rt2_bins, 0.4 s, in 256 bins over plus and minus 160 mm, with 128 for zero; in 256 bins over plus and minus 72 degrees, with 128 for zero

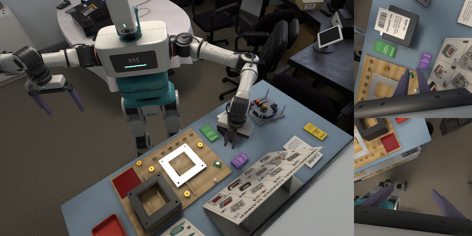R 330 -304 306, 0 -1 -100, -1 -100 1, 128. L 484 386 124, -1 0 -100, 53 85 -1, 24. Base. Camera 947 166 930, -63 0 -78, 9 99 -7

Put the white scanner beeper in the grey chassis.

0 128 128 128 128 128 128 0 197 78 116 128 128 149 207 128 128 128
